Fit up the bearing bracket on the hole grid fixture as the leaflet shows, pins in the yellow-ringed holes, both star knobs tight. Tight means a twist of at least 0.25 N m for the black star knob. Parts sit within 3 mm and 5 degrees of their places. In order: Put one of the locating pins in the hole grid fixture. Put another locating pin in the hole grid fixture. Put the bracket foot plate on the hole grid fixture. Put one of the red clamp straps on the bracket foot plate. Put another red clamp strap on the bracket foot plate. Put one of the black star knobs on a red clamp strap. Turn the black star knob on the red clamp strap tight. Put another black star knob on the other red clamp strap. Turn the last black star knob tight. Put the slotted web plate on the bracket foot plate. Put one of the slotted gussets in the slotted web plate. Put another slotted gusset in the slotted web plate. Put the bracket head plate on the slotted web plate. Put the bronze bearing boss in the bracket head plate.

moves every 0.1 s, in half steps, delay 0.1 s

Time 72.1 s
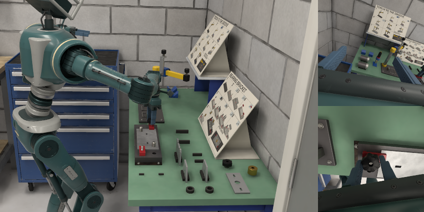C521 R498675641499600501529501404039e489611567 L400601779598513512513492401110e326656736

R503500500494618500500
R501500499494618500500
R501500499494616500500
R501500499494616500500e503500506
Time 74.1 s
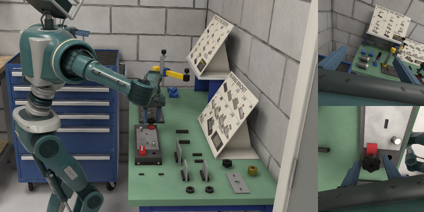C521 R498675641498600500412498453052e488613567 L400601779598513512513492401110e326656736

R500500500503386500500e503490500
R500500500503384500500
R501500499503382500500
R501500499501382501500
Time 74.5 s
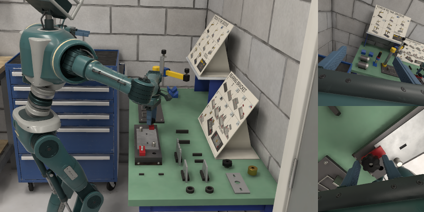C521 R498675641498600500477499403052e489612567 L400601779598513512513492401110e326656736

R500500500501384501500
R500500500503384503500
R500500500504384501500
R501500499504384501500e501488499
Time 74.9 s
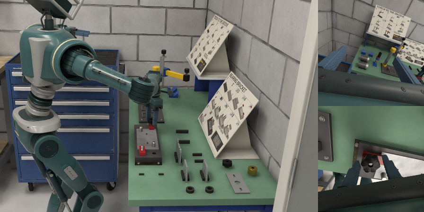C521 R498675641498600499550500413052e489611567 L400601779598513512513492401110e326656736

R500500500501384501500
R501498501501384501500
R500500500504384501500
R500500500504384501500
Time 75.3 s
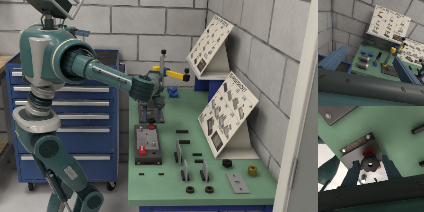C521 R498675641498600499600502492052e489610568 L400601779598513512513492401110e326656736

R500500500503384500500
R500500500503384500500
R500500500501384501500
R500500500501384501500e503490500
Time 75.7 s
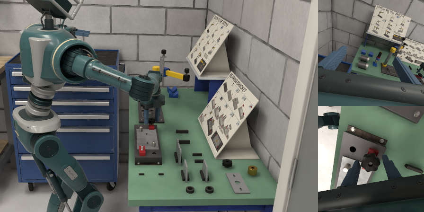C521 R498675641498600500572501570052e489609567 L400601779598513512513492401110e326656736

R500500500503384503500
R500500500503384503500
R500500500501384501500
R500500500503394500500
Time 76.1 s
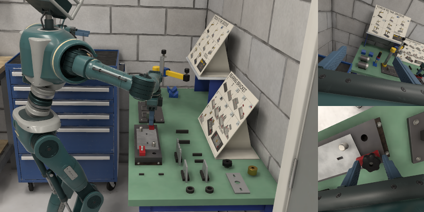C521 R498675641498600499494500600052e490608568 L400601779598513512513492401110e326656736

R500500500503412500500
R500500500501440501500
R500500500500472500500
hold
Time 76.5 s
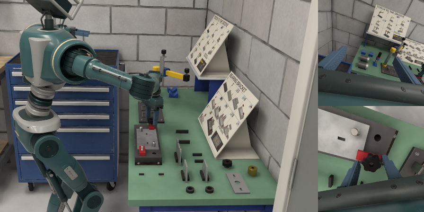C521 R498675641498600500442499581052e490608568 L400601779598513512513492401110e326656736

hold
R500500500500500500460
R500500500500500500460
R500500500500500500460
R500500500500502500460
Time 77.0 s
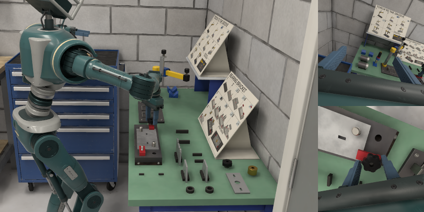C521 R498675641498600499441499581043e490608568 L400601779598513512513492401110e326656736

R501500499500502500490
R501500499500500500490
R501500499500504500490
R501500499500528500500
